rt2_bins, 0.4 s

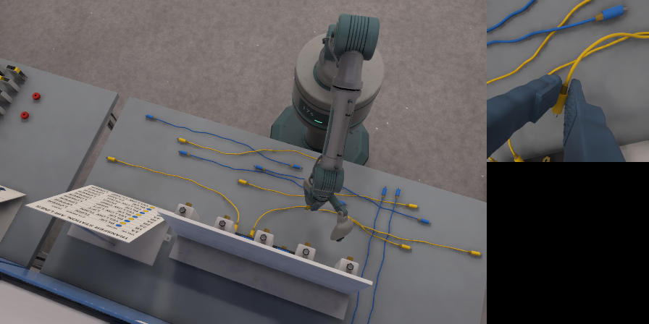R 535 229 78, 5 -2 -100, 33 94 -1, 10. Base. Camera 946 328 1437, -27 -26 -93, -60 80 -5

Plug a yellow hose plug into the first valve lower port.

0 153 140 129 106 131 180 242 128 128 128
